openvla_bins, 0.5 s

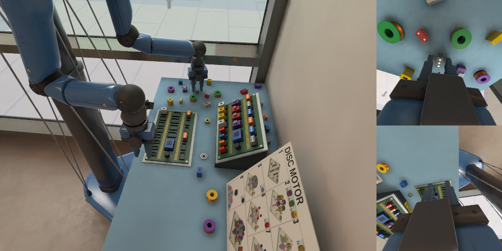R -147 88 745, 0 70 71, -99 -8 8, 30. L 48 -198 1222, 1 70 71, -99 12 -11, 32. Base. Camera 761, 0 -70 -72

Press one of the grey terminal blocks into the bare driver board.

128 128 128 128 128 128 81 128 128 129 128 128 128 0 128 128 128
